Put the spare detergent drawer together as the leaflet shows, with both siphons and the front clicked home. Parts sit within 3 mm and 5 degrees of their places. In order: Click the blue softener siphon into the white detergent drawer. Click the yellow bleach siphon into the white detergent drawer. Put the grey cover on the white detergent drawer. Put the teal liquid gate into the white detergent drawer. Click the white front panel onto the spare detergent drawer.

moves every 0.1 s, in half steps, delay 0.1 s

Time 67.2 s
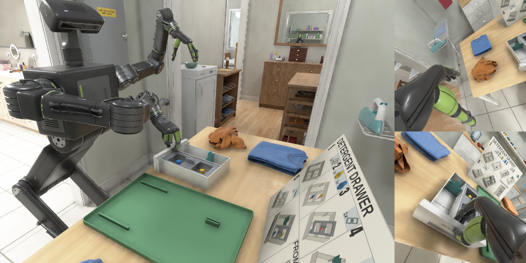C522 R477602457508599492582488445015t515529624i523560625m506560625r490542556l478542551e452549398 L483521544500600500404500530096t515512623i521394624m504394625r487393622l472396602e437533588

R499482498t500495500i500505500m500506500
R496468497t500490500i500511500m500511500r500500503l501499504
R496450497t500494500r500499504l500499503e503462501
R497432499t500497500r500498507l501498506e502442504
R498422501r500500504l500500503e499428503
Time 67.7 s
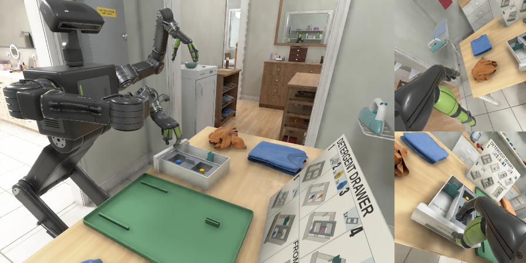C522 R477593456509599492582488445035t515521624i523571625m506571625r490542559l478541554e453542398 L483521544500600500405500530096t515512623i521394624m504394625r487393622l472396602e437533588

R498422501r500500504l500500503e495416503
R497440499r500500502l500500502e491424505
R499454498r500500502e490438503
R498476496r500500502e494466501
Rl501500501
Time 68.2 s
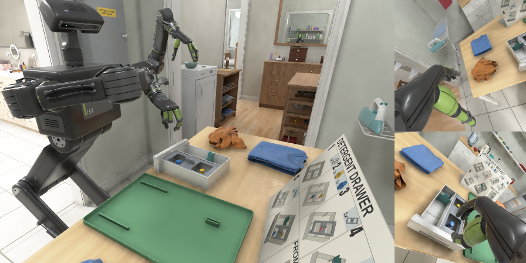C522 R477577457509599492582488445036t515521624i523572625m506572625r490541564l478540558e451524398 L483521544500600500405500530096t515512623i521394624m504394625r487393622l472396602e437533588

Rr500499501
Rl500499501
hold
hold
hold
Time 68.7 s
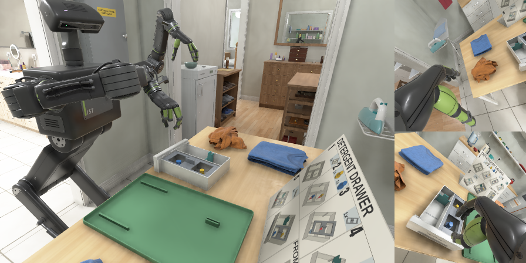C522 R476577456508599492582488445036t515521624i523572625m506572625r490540566l478539560e451524398 L483521544500600500405500530096t515512623i521394624m504394625r487393622l472396602e437533588

hold
hold
hold
hold
hold
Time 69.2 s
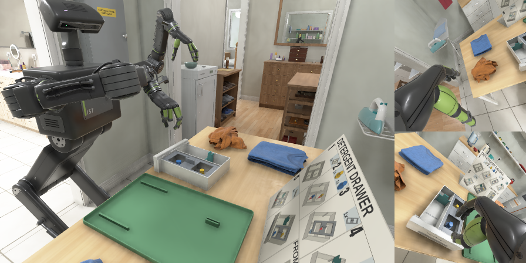C522 R476577456508599492582488445036t515521624i523572625m506572625r490540566l478539560e451524398 L483521544500600500404500530096t515512623i521394624m504394625r487393622l472396602e437533588

done
